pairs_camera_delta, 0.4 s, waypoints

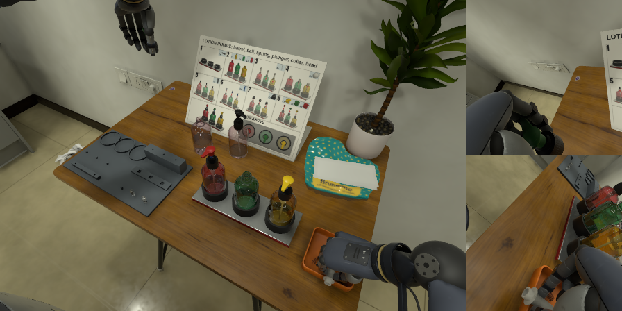R 207 247 544, 8 61 79, -86 -37 36, 1, tips 15 35 124, 16 59 126, 6 44 69, -10 40 62, -21 40 56. L -205 -271 639, 1 69 72, 39 66 -64, 21, tips 15 -28 124, 21 -66 125, 5 -63 126, -12 -59 122, -27 -62 109. Base. Camera 604, -1 -69 -72

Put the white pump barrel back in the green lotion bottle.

R: position x=+0 y=+0 z=+0 grip=+5 thumb thumb_x=+1 thumb_y=-4 thumb_z=+0 index index_x=+0 index_y=+5 index_z=+0 middle middle_x=+0 middle_y=+0 middle_z=+2 ring ring_x=+0 ring_y=+0 ring_z=+1 little little_x=+0 little_y=-1 little_z=+1 | L: position x=+0 y=+0 z=+0 grip=-16 thumb thumb_x=+4 thumb_y=-19 thumb_z=-6 index index_x=-1 index_y=+15 index_z=-5 middle middle_x=+0 middle_y=+4 middle_z=-1 ring ring_x=+0 ring_y=+0 ring_z=+0 | base forward=+0 left=+0 turn_left=+0.0
